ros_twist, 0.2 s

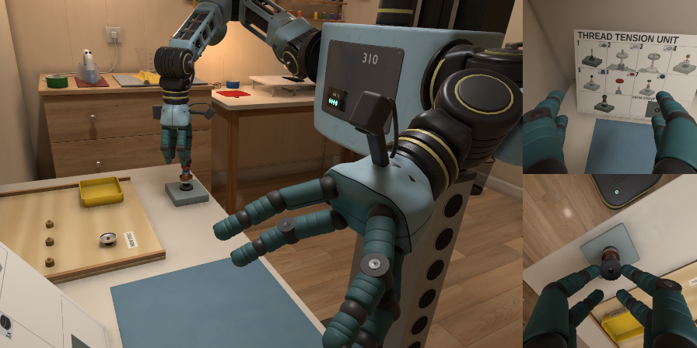R 374 -303 106, 0 0 -100, 47 88 0, 24, tips 19 -19 131, 19 22 131, -19 16 131, -19 -16 130. L 479 360 250, 88 9 -47, 11 -99 0, 112, tips 19 66 131, 19 -66 131, -19 -66 131, -19 66 131. Base. Camera 603 543 428, -44 -81 -38, -89 46 6

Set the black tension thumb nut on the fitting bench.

right_twist: {linear: {x: 0.006, y: 0.016, z: 0.001}, angular: {x: 0.00, y: 0.00, z: 0.85}}
right_gripper: {position: 0.007}
right_thumb: {thumb_x: 0.000, thumb_y: 0.046, thumb_z: -0.020}
right_index: {index_x: 0.000, index_y: -0.068, index_z: -0.032}
right_middle: {middle_x: 0.000, middle_y: -0.069, middle_z: -0.031}
right_ring: {ring_x: 0.000, ring_y: 0.069, ring_z: -0.031}
left_twist: {linear: {x: 0.000, y: 0.000, z: 0.000}, angular: {x: 0.00, y: 0.00, z: 0.00}}
left_gripper: {position: 0.112}
left_thumb: {thumb_x: 0.000, thumb_y: 0.000, thumb_z: 0.000}
left_index: {index_x: 0.000, index_y: 0.000, index_z: 0.000}
left_middle: {middle_x: 0.000, middle_y: 0.000, middle_z: 0.000}
left_ring: {ring_x: 0.000, ring_y: 0.000, ring_z: 0.000}
cmd_vel: {linear: {x: 0.000, y: 0.000}, angular: {z: 0.00}}
